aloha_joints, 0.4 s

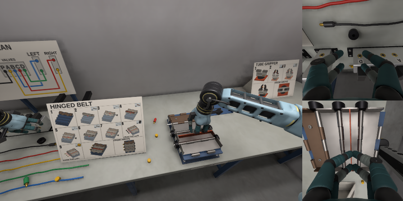R joints 81 72 -82 121 -94 90 49, 407 -277 135, 0 0 -100, -100 0 0, 0, tips 19 -5 130, 19 6 131, -19 6 130, -19 -5 131. L joints 92 68 -106 62 -79 57 78, 571 548 103, 36 0 -93, 4 100 1, 42, tips 18 30 131, 19 -29 131, -19 -29 131, -19 29 131. Torso joints 732. Base. Camera 137 -13 590, 74 -12 -66, -16 -99 0
[1.610, 1.194, -1.846, 1.075, -1.380, 0.998, 1.368, 0.38, 0.018, 0.030, 0.131, 0.019, -0.029, 0.131, -0.019, -0.029, 0.131, -0.019, 0.029, 0.131, 1.407, 1.251, -1.439, 2.109, -1.633, 1.576, 0.855, 0.00, 0.019, -0.005, 0.130, 0.019, 0.006, 0.131, -0.019, 0.006, 0.130, -0.019, -0.005, 0.131, 0.732, 0.000, 0.000, 0.000]

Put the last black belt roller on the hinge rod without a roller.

[1.472, 1.138, -1.855, 0.990, -1.318, 0.858, 1.362, 0.38, 0.018, 0.030, 0.131, 0.019, -0.029, 0.131, -0.019, -0.029, 0.131, -0.019, 0.029, 0.131, 1.407, 1.251, -1.439, 2.110, -1.633, 1.576, 0.855, 0.00, 0.019, 0.002, 0.127, 0.019, -0.006, 0.125, -0.019, -0.006, 0.124, -0.019, 0.007, 0.125, 0.732, 0.000, 0.000, 0.000]
